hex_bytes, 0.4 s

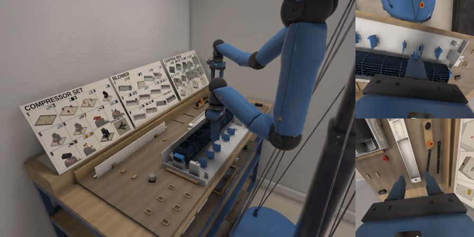R 257 463 1459, 0 100 -1, -79 0 62, 51. L 156 525 854, 0 100 0, -56 -1 -83, 2. Base. Camera 666, -1 46 89, 100 2 0

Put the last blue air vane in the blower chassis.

8008008008008008007598154AF822800800800FFF800800800
